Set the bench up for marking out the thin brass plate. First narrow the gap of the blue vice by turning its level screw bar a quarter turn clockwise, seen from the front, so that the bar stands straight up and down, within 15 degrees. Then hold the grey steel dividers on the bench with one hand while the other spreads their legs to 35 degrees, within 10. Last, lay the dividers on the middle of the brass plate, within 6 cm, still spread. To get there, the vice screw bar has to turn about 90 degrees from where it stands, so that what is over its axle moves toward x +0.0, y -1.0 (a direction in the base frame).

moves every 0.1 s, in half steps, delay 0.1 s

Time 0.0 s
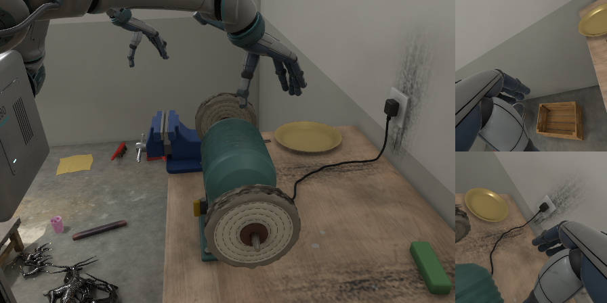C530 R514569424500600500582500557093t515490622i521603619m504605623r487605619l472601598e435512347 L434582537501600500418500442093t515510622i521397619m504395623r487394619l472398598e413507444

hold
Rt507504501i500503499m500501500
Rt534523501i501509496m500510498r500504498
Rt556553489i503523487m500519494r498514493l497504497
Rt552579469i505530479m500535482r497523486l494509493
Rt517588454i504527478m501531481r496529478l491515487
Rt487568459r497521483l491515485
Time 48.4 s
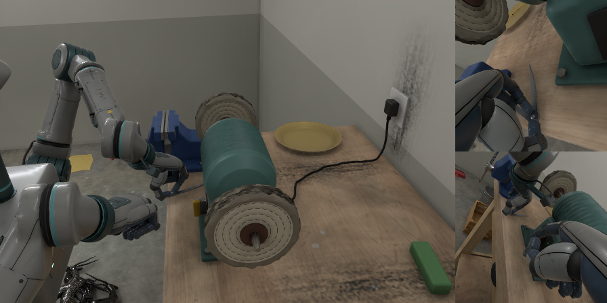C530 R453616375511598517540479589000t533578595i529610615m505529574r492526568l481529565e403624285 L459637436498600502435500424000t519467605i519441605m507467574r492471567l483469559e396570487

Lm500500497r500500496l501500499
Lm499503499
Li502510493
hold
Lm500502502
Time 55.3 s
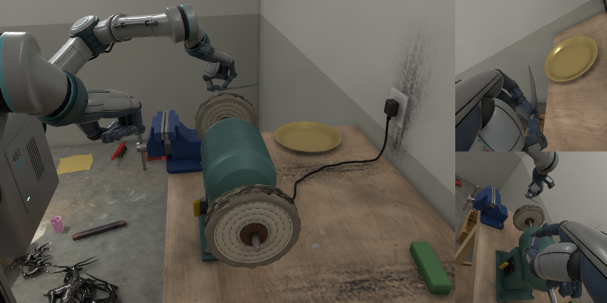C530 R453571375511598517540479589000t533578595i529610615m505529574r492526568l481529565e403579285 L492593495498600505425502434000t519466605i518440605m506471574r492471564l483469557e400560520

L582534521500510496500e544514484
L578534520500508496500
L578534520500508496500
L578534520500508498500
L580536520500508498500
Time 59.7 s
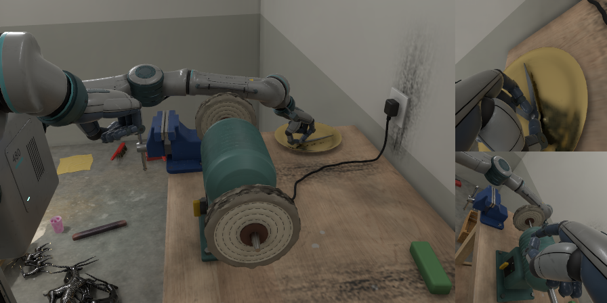C530 R453571375511598517540479589000t533578595i529610615m505529574r492526568l481529565e403579285 L548641506498600505414501449000t520467605i519441604m506471574r492471565l483469557e441585487

Lt499507499i499491500m500499503r500500503l500500502
Lt499504499i499493501m500496507r500499505l501501506
Lt498501499m501497507r499499506l500500506
Lt499499499m501497507l500499509
L500498500m500498504r499499503
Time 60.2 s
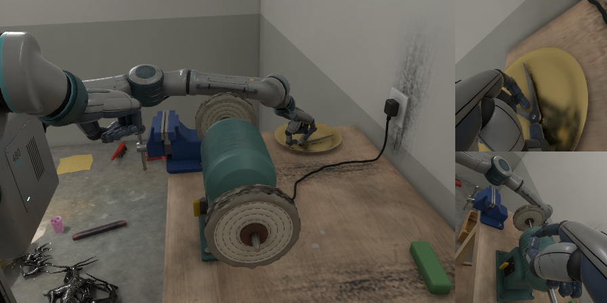C530 R453571375511598517540479589000t533578595i529610615m505529574r492526568l481529565e403579285 L548641506498600505414501449008t519473605i518432605m506469579r492471570l483470561e441585487

L500494500m500496505r500499503
L500482500m500496504r500499503l500498504
L500468500t499500500r500499503l500499502
L492450499l500499502e490478519
L478432498500498500500r500500502l501500502e476464542
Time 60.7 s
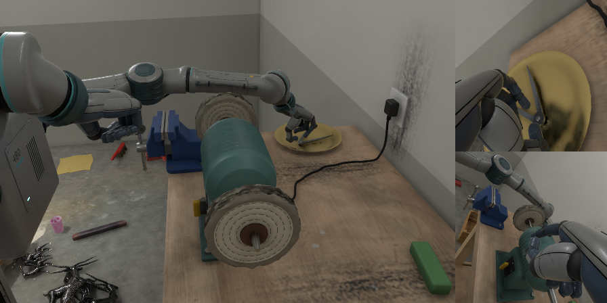C530 R453571375511598517540479589000t533578595i529610615m505529574r492526568l481529565e403579285 L548638506498600505414501449009t518472604i518432606m507464586r492469576l482468568e441583488

L460424498500496500500
L440424496500494498500
L428426493500494498500
L426426492500494500500
L426430492500494502500e445466545
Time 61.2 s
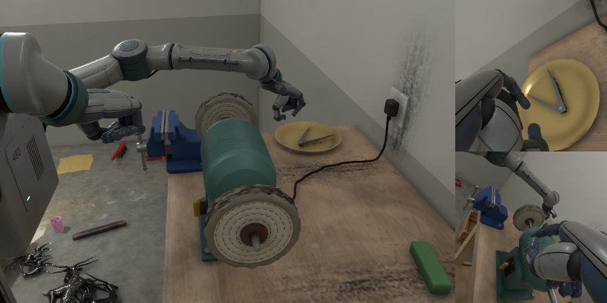C530 R453571375511598518540479589000t533578595i529610615m505529574r492526568l481529565e403579284 L536618505500600506416503446009t517472604i518432606m507464586r492469578l482468570e429571503

L425434490500492500500e443474542
L421442486498492500500e444478538
L414450479498492502500e444478532
L410458473500492504500e449482527
L411460471500490504500
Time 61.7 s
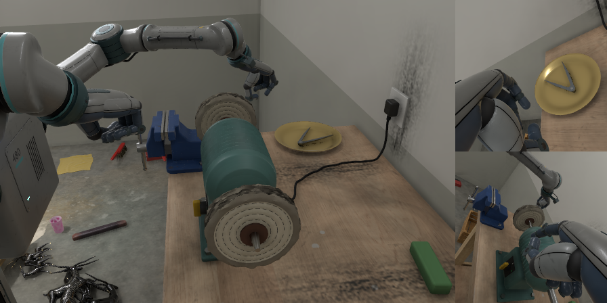C530 R453571375511598518540479589000t533578595i529610615m505529574r492526568l481529565e403579285 L515601501501600505420504440009t517472604i518432606m507464586r492469578l482468570e413563515

L414462473500490502500l500499501
L422466476500492502500
L434472481500494504500
L449480487500494504500
L469486491
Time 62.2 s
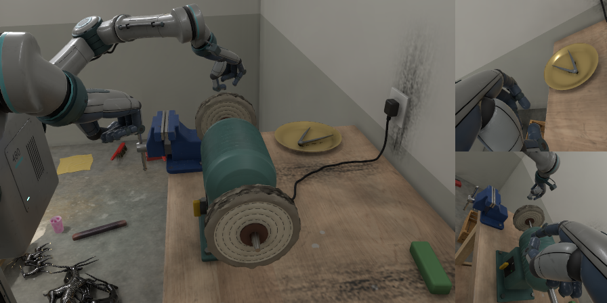C530 R453571375511598518540479589000t533578595i529610615m505529574r492526568l481529565e403579285 L493591495501600506425504435009t517472604i518432606m507464586r492469578l482468570e400559520

Le498502502
L498500498
L500502500
hold
hold
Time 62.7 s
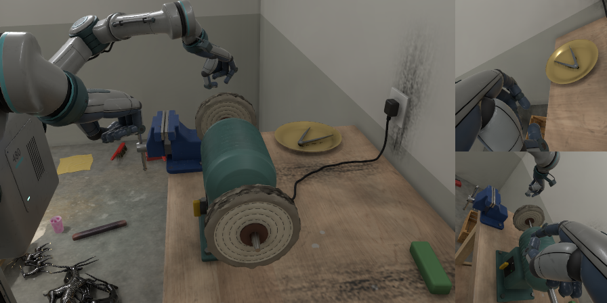C530 R453571375511598517540479589000t533578595i529610615m505529574r492526568l481529565e403579285 L489589493499600506426503433009t517472604i518432606m507464586r492469578l482468571e398559521

hold
hold
hold
hold
hold
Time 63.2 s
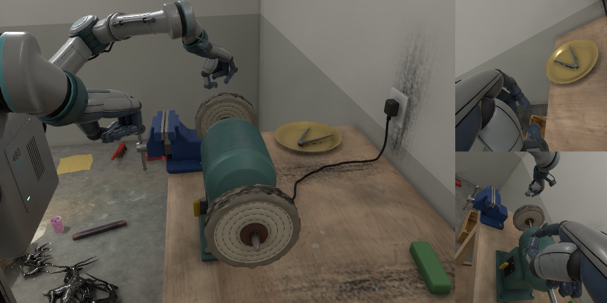C530 R453571375511598517540479589000t533578595i529610615m505529574r492526568l481529565e403579285 L489589493499600506426503433009t517472604i518432606m507464586r492469578l482468571e398559521

hold
hold
hold
hold
hold
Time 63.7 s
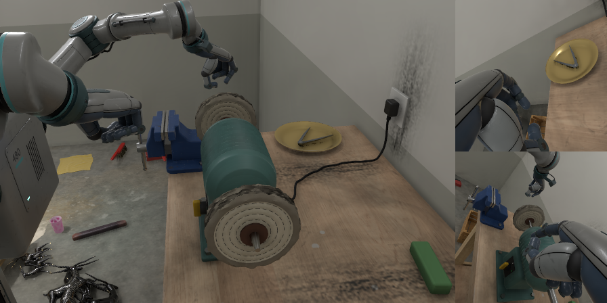C530 R453571375511598517540479589000t533578595i529610615m505529574r492526568l481529565e403579285 L489589493499600506426503433009t517472604i518432606m507464586r492469578l482468571e398559521

done
